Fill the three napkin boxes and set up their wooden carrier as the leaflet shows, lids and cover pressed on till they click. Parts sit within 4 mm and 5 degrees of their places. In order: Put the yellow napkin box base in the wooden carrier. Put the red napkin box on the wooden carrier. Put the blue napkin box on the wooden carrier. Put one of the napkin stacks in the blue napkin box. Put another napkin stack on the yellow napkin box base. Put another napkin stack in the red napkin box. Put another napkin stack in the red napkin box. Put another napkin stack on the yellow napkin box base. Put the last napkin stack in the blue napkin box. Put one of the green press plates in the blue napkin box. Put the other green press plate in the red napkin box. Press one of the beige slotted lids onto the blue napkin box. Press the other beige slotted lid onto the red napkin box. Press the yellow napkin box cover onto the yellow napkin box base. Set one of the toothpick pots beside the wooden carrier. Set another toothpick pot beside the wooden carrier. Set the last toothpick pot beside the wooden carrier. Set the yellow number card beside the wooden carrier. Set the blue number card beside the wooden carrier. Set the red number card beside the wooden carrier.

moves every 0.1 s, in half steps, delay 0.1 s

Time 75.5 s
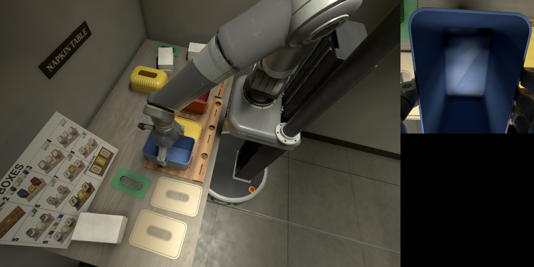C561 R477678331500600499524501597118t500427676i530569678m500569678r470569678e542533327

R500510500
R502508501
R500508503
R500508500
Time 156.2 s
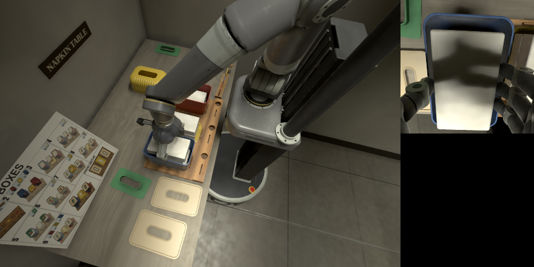C561 R477671331500600499525501597090t500440676i530553678m500553678r470553679e545528334

Rt500493500i500510500m500510500r500509500
Rt500496500
hold
hold
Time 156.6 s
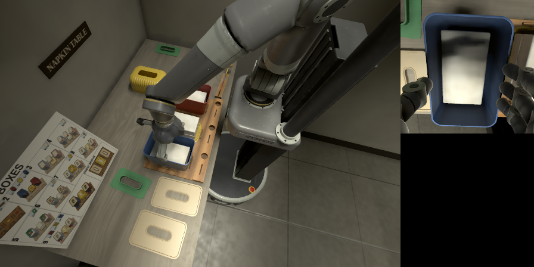C561 R477671331500600499525501597104t500435676i530562678m500562678r470562679e545528334

hold
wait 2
R499498492
R496496480
R492494469
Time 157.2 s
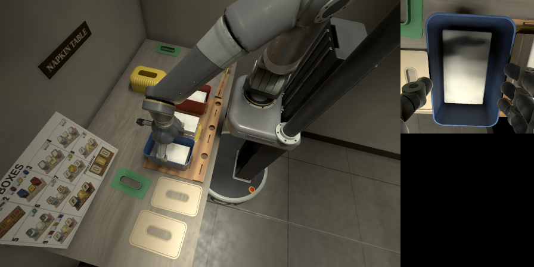C561 R477670329500600499525501597104t500435676i530562678m500562678r470562679e545528333

R489492461
R487496454
R487506451
R489522458
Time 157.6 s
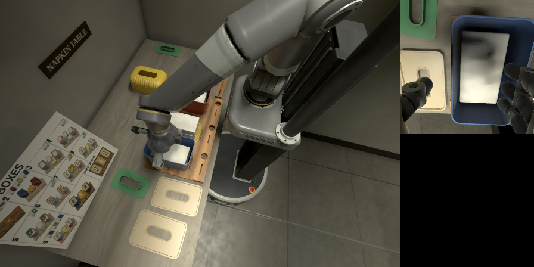C561 R474670320500600499525501597104t500435676i530562678m500562678r470562679e545531328

R492534472
R495536488499500502500
R500534497
R502524501
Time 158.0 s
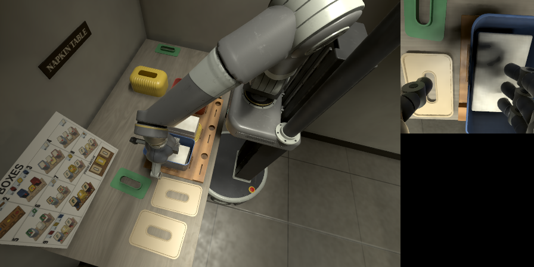C561 R473678316500600499525501597104t500435676i530562678m500562678r470562679e541536322

R500516500
hold
hold
hold
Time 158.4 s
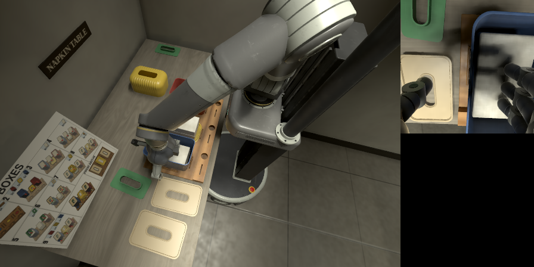C561 R473680316500600499525501597104t500435676i530562678m500562678r470562679e540537322

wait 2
R502502501
R502506501
R500506500
R498506499
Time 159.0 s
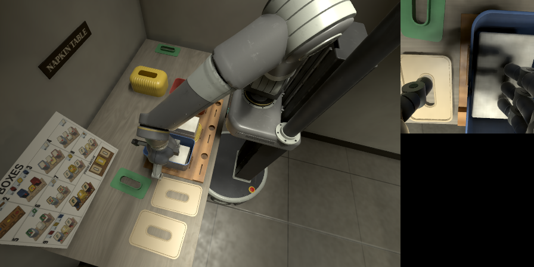C561 R473681316500600499525501597104t500435676i530562678m500562678r470562679e540537321

R500506500
R502506501
R500500500r500501500
hold
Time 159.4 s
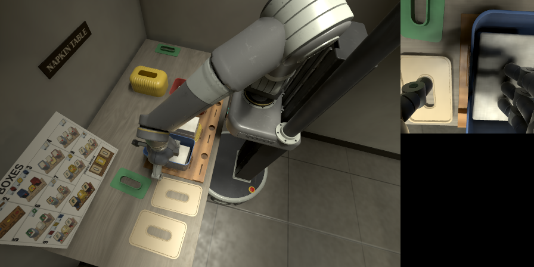C561 R473681316500600499525501597104t500435676i530562678m500563678r470562678e539538321

hold
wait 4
R502502501r500501500
R500502503r500501499
R500502503
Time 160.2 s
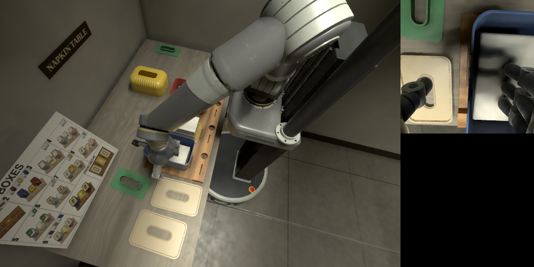C561 R473681316500600499525501597104t500435676i530562678m500563678r470563678e539537321

R502502504
R500502506
R500502506r500500501
hold
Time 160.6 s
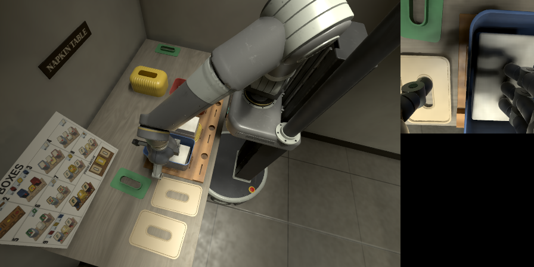C561 R473681317500600499525501597104t500435676i530562678m500562678r470563678e539537321

R500502503
Rr500499500
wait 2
R502488501i500501499m500501499
R500472503
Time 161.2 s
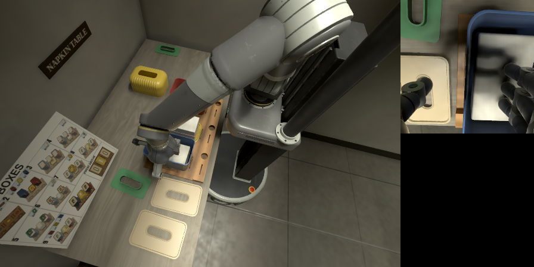C561 R473681317500600499525501597104t500435676i530562678m500562678r470563678e540537322

R499456502
R496448499t500504500i500495501m500495501r500496500
R482444493500502500500t500512500i500487501m500487501r500488500
R465448485i500487501m500487501r500488500
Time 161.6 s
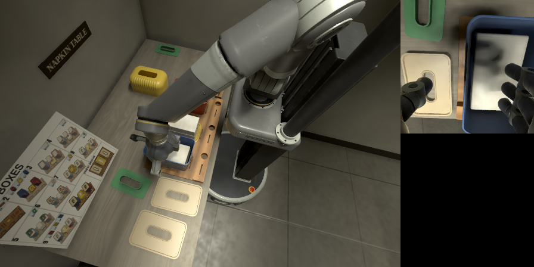C561 R472671317499600498525502597100t500437676i530560678m500560678r470560678e544532327

R443472477501504498500i500488500m500488500r500488500
R426496470501506498500t500505500i500488500m500488500r500488500
R417506468500508500500t500504500i500489500m500489500r500488500
R417506468499508502500t500508500i500495500m500495500r500495500
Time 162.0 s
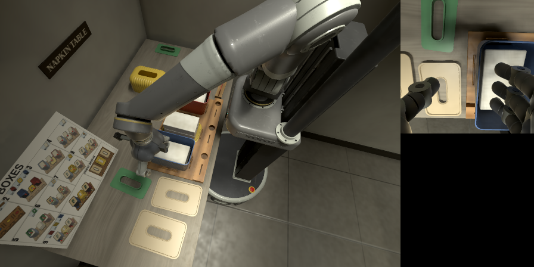C561 R459666311500600499529501596074t500447676i530544678m500544678r470545678e536539321

R420504467499506502500t500511500i500496500m500496500r500496500
R420508467499506502500t500501500r500499500
R426520470499506502500t500503499i500495499m500496499r500495499
R436534476499506502500i500499500m500499500r500499500
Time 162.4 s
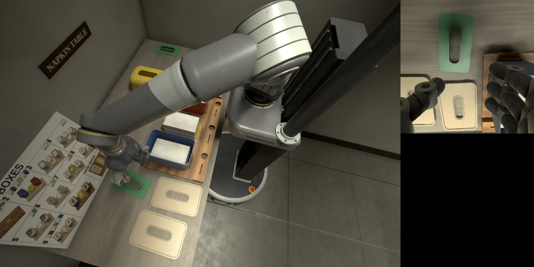C561 R441668304500600500534500594062t500454676i530539679m500539678r470540678e524550315

R459558483t500505499i500498499m500498499r500498499
R482578493t500503500i500501500m500501500r500501500
R497582497i500499500m500499500r500499500
R500576503t500505500i500498500m500498500r500498500
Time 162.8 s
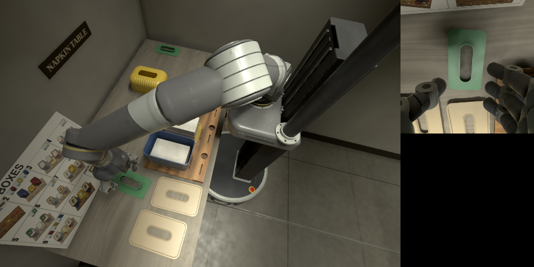C561 R433682301500600500536500593057t500457675i530537678m500538678r470538678e516561311

R503566503t500501500i500501500m500501500r500500501
R503552500t500501500r500501500
R502536501
R502524501r500501500
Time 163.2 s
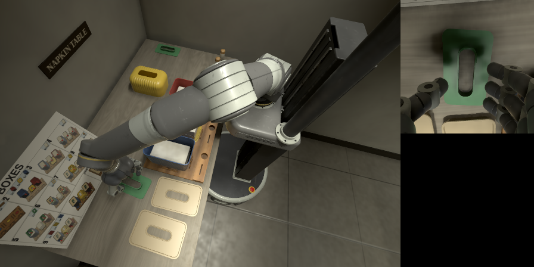C561 R433695301500600499536501593056t500459676i530538678m500538678r470538678e513567309

R500512500
hold
hold
hold
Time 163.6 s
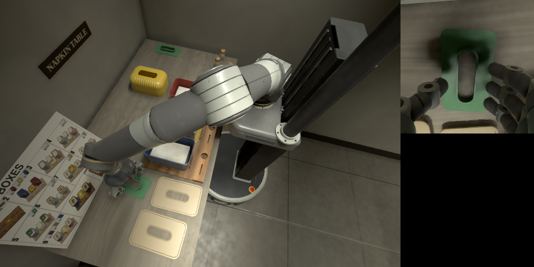C561 R433697301499600499536501593056t500459676i530538678m500538678r470538678e513568309

R500502500
R500504500
R502506501
R502506501
R500508500
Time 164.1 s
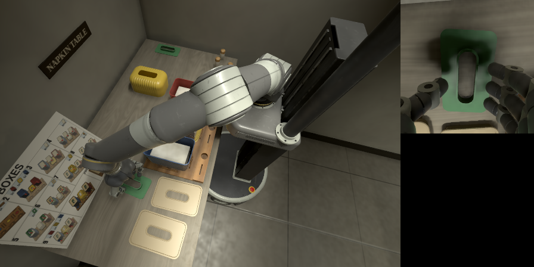C561 R433698301499600499536501593056t500459676i530538678m500538678r470538678e512569309

R500510500
R500510500
R501508498
R501508498
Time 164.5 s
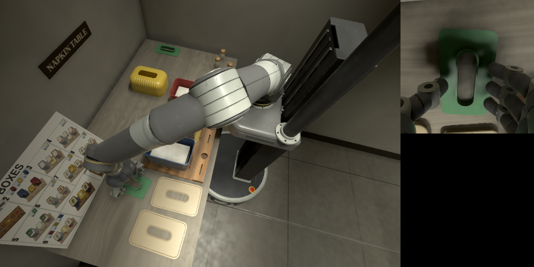C561 R433700301499600499536501593056t500459676i530538678m500538678r470538678e512570309

R501508498
R500508500
R500508500
R500508500
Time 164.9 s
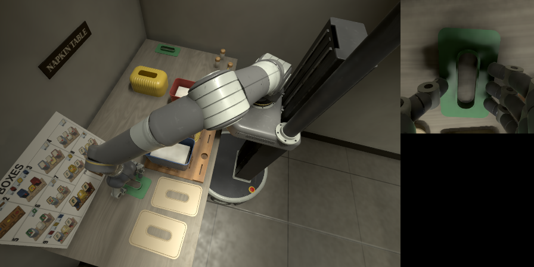C561 R433702301499600499536501593056t500459676i530538678m500538678r470538678e511571308

R500508500
R500508500
R500508500500502500500
R500508500
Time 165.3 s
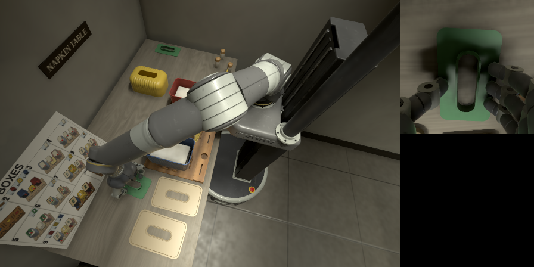C561 R433704300499600499536501593056t500459676i530538678m500538678r470538678e511572308

R500500500
hold
hold
hold
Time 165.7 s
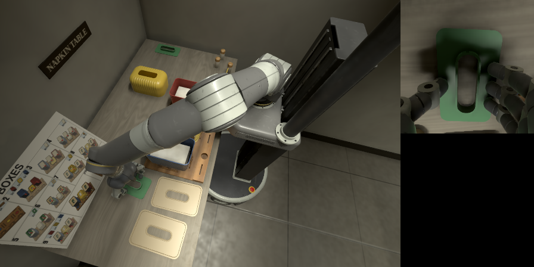C561 R433704300499600499537501593056t500459676i530538678m500538678r470539678e511572308

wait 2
Rt500505500i500495500m500495500r500495500
hold
Rr500495500
Rt500505500i500495500m500496500r500495500
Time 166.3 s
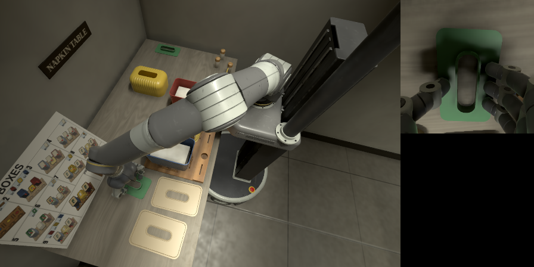C561 R433704300499600499537501593049t500463676i530534678m500534678r470535678e511572308

Rt500505500m500496500r500495500
Ri500496500m500496500r500495500
Rt500505500i500496500m500496500r500495500
Rt500504500i500496500m500496500r500495500
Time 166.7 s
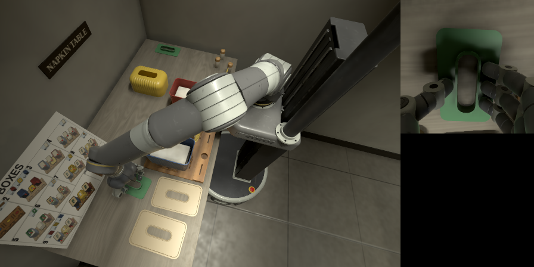C561 R433704300499600499537501593038t500468676i530529678m500529678r470529678e511572308

Rt500504500i500496500m500496500r500495500
Rt500504500i500496500m500496500r500495500
Rt500499500i500501500m500496500r500501500
Rt500502500i500499500m500499500r500499500
Rt500506498i500497499m500499499r500497499
Rt500510497i500495499m500497499r500495499
